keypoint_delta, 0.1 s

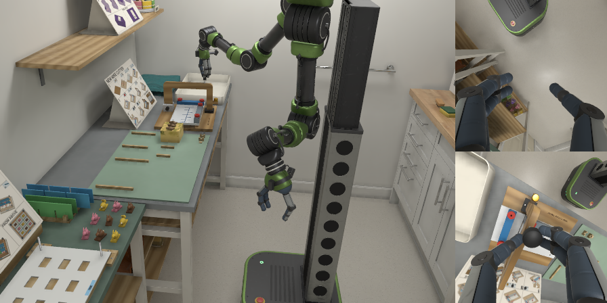R -108 709 2293, 5 99 -9, 45 -11 -89, 23, tips 0 -20 145, 12 20 147, -12 20 146. L 173 783 1115, 1 100 6, 72 4 -69, 59, tips 0 39 145, 12 -37 147, -12 -38 146. Base. Camera 949, 1 46 89, 100 -3 0

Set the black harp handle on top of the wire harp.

R500510500507499488494502514t500513496i500489496m500491497 L500500500503500497497500503t500500500i500500500m500500500 B500500500
